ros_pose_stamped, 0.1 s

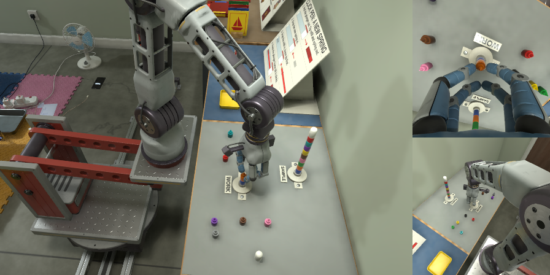R 624 -199 63, 0 0 -100, -42 91 0, 17, tips 18 -16 146, 18 17 146, -18 8 144, -18 -8 144. Camera 545 -725 771, -6 67 -74, 100 9 0
pose: {position: {x: 0.6241, y: -0.1994, z: 0.0627}, orientation: {x: -0.213, y: 0.977, z: 0.001, w: 0.000}}
gripper: {position: 0.0170}
thumb: {thumb_x: 0.0183, thumb_y: -0.0164, thumb_z: 0.1464}
index: {index_x: 0.0184, index_y: 0.0166, index_z: 0.1462}
middle: {middle_x: -0.0184, middle_y: 0.0078, middle_z: 0.1438}
ring: {ring_x: -0.0184, ring_y: -0.0084, ring_z: 0.1437}

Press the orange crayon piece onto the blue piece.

pose: {position: {x: 0.6358, y: -0.1712, z: 0.0807}, orientation: {x: -0.266, y: 0.964, z: 0.000, w: 0.000}}
gripper: {position: 0.0300}
thumb: {thumb_x: 0.0183, thumb_y: -0.0234, thumb_z: 0.1464}
index: {index_x: 0.0184, index_y: 0.0237, index_z: 0.1462}
middle: {middle_x: -0.0184, middle_y: 0.0194, middle_z: 0.1453}
ring: {ring_x: -0.0184, ring_y: -0.0190, ring_z: 0.1452}
